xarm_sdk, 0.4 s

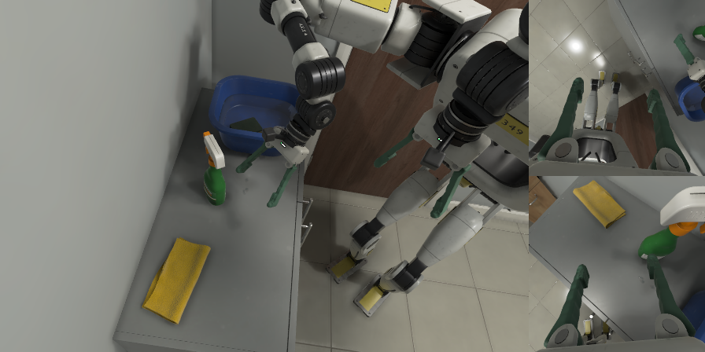R 562 -329 143, 58 -1 -82, 3 -100 4, 114. L 430 -57 372, 0 0 -100, 0 -100 0, 124. Camera 925 15 861, -45 -40 -80, -78 62 12
right.set_servo_cartesian([562.2, -328.8, 142.7, 177.3, -35.1, 3.5])
right.set_gripper_position(784)
left.set_servo_cartesian([430.1, -56.7, 372.4, 179.9, 0.1, 0.0])
left.set_gripper_position(850)

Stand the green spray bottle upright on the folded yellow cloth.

right.set_servo_cartesian([549.6, -413.6, 147.3, 179.3, -39.2, -6.0])
left.set_servo_cartesian([430.2, -56.6, 372.7, 180.0, 0.0, 0.0])
